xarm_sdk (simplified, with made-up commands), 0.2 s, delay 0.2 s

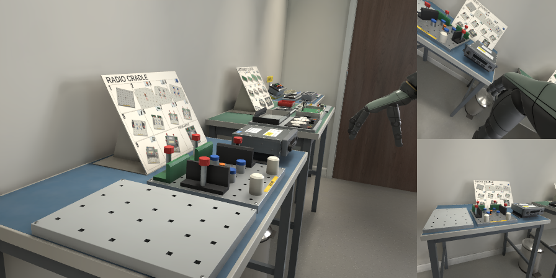R 168 -336 916, 1 -1 -100, 76 -65 1, 115, tips 20 -12 148, 27 125 149, 5 125 150, -16 124 146. Base. Camera 892 618 1157, -18 -95 -24, -98 17 5
arm.set_servo_cartesian([168.2, -335.6, 916.1, 179.2, 0.2, 49.5])
arm.set_gripper_position(850)
arm.move_thumb(19.7, -12.4, 147.7)
arm.move_index(27.3, 124.6, 149.2)
arm.move_middle(5.4, 125.1, 150.0)
arm.move_ring(-16.1, 124.2, 145.7)
base.move(0.0, 0.0, 0.0)

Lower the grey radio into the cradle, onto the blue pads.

arm.set_servo_cartesian([215.1, -384.7, 942.0, 170.7, 8.9, 44.2])
arm.set_gripper_position(650)
arm.move_thumb(19.9, 3.0, 148.8)
arm.move_index(27.2, 106.0, 150.2)
arm.move_middle(5.4, 109.5, 150.1)
arm.move_ring(-16.0, 108.4, 145.5)
base.move(-0.2, 0.0, 0.0)
